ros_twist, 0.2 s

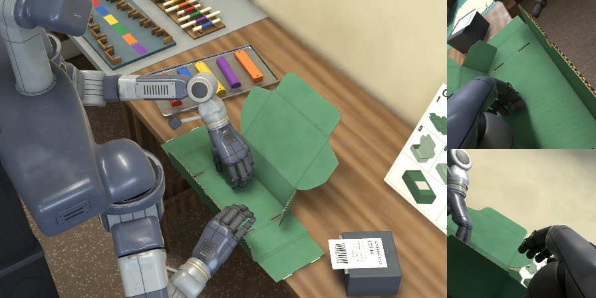R 331 -144 77, 83 29 -48, 45 16 88, 70, tips 15 4 125, 21 89 126, 4 90 125, -13 90 122, -27 90 109. L 431 39 17, 0 0 -100, -4 100 0, 57, tips 15 -10 125, 21 -81 125, 4 -84 125, -12 -85 122, -27 -87 109. Base. Camera -173 -942 1259, 37 61 -70, 84 -54 -3

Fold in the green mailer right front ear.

right_twist: {linear: {x: 0.010, y: -0.088, z: -0.017}, angular: {x: -0.02, y: 0.05, z: -0.18}}
right_gripper: {position: 0.076}
right_thumb: {thumb_x: 0.000, thumb_y: -0.008, thumb_z: 0.000}
right_index: {index_x: 0.000, index_y: 0.005, index_z: 0.000}
right_middle: {middle_x: 0.000, middle_y: 0.013, middle_z: 0.000}
right_ring: {ring_x: 0.000, ring_y: 0.009, ring_z: 0.000}
right_little: {little_x: 0.000, little_y: 0.007, little_z: -0.004}
left_twist: {linear: {x: 0.000, y: 0.000, z: 0.000}, angular: {x: 0.00, y: 0.00, z: 0.00}}
left_gripper: {position: 0.058}
left_thumb: {thumb_x: 0.000, thumb_y: 0.000, thumb_z: 0.000}
left_index: {index_x: 0.000, index_y: 0.000, index_z: 0.000}
left_middle: {middle_x: 0.000, middle_y: 0.000, middle_z: 0.000}
left_ring: {ring_x: 0.000, ring_y: 0.000, ring_z: 0.000}
left_little: {little_x: 0.000, little_y: 0.000, little_z: 0.000}
cmd_vel: {linear: {x: 0.000, y: 0.000}, angular: {z: 0.00}}
